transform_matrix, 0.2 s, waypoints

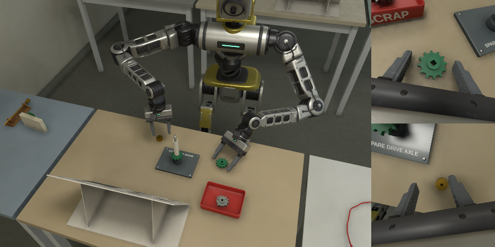R 440 -237 72, 17 7 -98, 36 -93 -1, 55. L 504 41 17, 62 -45 -64, -58 -81 0, 75. Base. Camera 1282 129 1070, -66 -20 -72, -24 97 -5
right matrix: 0.917 0.359 0.171 0.440 0.352 -0.933 0.073 -0.237 0.186 -0.007 -0.983 0.072; gripper: 0.055
left matrix: 0.522 -0.585 0.621 0.504 -0.377 -0.811 -0.447 0.041 0.765 0.000 -0.644 0.017; gripper: 0.075
base: 0.000 0.000 0.000

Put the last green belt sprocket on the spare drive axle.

right matrix: 0.936 0.350 0.026 0.430 0.350 -0.937 0.015 -0.253 0.029 -0.005 -1.000 0.054
